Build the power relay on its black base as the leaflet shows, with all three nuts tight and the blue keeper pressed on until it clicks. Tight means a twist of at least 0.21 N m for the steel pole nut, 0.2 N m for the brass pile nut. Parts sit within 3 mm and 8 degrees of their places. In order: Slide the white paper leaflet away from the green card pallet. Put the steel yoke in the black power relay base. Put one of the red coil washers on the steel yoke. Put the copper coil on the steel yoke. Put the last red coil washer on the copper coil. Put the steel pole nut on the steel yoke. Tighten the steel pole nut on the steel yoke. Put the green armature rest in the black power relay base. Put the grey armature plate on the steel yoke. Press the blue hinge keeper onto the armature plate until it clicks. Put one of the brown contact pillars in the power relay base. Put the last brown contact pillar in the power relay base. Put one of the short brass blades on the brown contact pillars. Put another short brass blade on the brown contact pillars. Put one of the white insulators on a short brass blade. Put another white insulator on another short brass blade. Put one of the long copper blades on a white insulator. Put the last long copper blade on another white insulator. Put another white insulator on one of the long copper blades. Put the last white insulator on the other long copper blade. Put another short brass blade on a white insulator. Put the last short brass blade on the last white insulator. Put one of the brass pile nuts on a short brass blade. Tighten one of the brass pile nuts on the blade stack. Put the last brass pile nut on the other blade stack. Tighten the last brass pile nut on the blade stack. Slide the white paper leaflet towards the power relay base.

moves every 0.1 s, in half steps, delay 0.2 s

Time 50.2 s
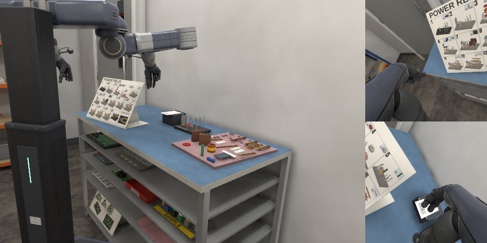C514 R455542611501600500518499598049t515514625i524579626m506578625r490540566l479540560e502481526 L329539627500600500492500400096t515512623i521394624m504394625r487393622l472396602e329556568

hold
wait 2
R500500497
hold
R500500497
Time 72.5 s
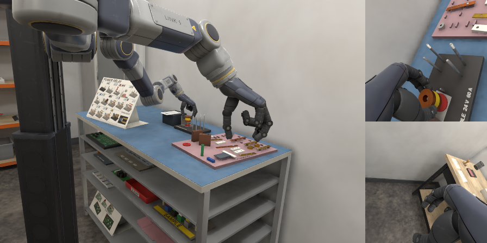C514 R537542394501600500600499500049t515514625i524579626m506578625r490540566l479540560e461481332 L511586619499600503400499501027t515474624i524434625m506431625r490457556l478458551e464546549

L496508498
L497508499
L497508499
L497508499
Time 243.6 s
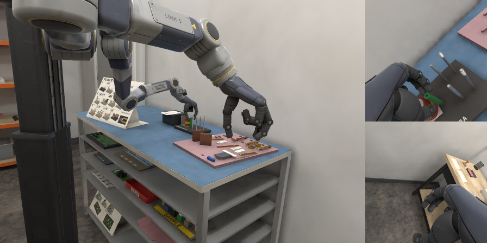C514 R538541394501600500600499500049t515514625i524579626m506578625r490540566l479540560e461480332 L515586614505600501412505453024t515472624i523434625m506433626r490460566l478460556e433551551

L501444487500492500500m500488500l501500502
L508432464500482500500i500492500e500500500
L517442437498474501500t500503500e504510488
L526462410498466501500e515522471
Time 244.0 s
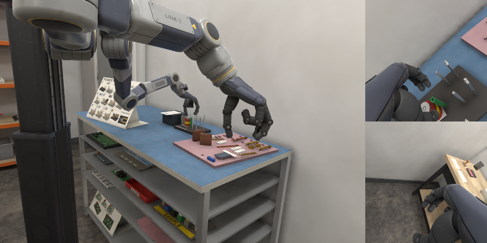C514 R537541394501600499600499500049t515514625i524579626m506578625r490540566l479540560e461480332 L516574609505600502417506445049t515485624i523421626m506421625r490460566l479460559e433550552

L532482394499460503500
L530498391499458503500
L529506389498456501500
L531508385498452501500
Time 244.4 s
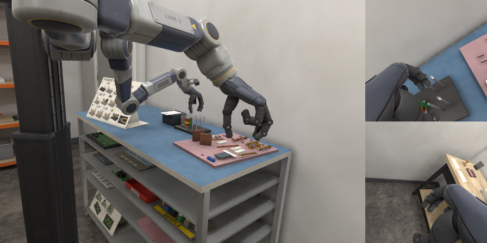C514 R538541394501600500600499500049t515514625i524579626m506578625r490540566l479540560e461480332 L523571586504600503438504422050t515486624i523421626m506421625r490460566l479460559e437556543

L530510384498450501500e550502485
L528512385498450501500
L529512389497450502500
L532510390497450502500
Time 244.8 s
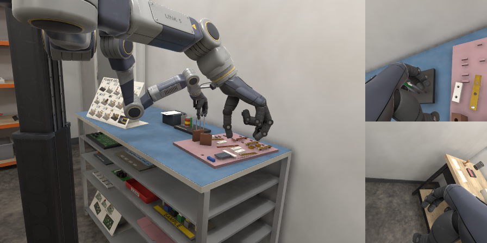C514 R538541394501600500600499500049t515514625i524579626m506578625r490540566l479540560e461480332 L528572564503600503467504406050t515486624i523421626m506421625r490460566l479460559e447558538

L526506407499458503500
L518502439498472501500
L512500459497482499500e538500459
L511500465497486499500e529514422
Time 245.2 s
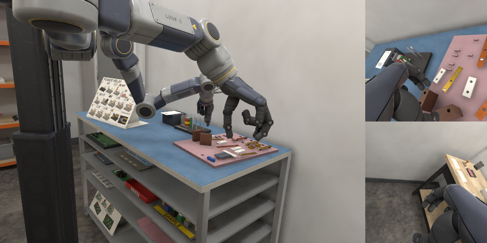C514 R538542393500600500600500500049t515514625i524579626m506578625r490540566l479540560e461480332 L534574544501600503497503400050t515486624i523421626m506421625r490460566l479460559e463555534

L509502466498486501500e526514407
L509504466500484500500e523506414
L510504460500482500500e525498417
L513504449500478500500e529490408
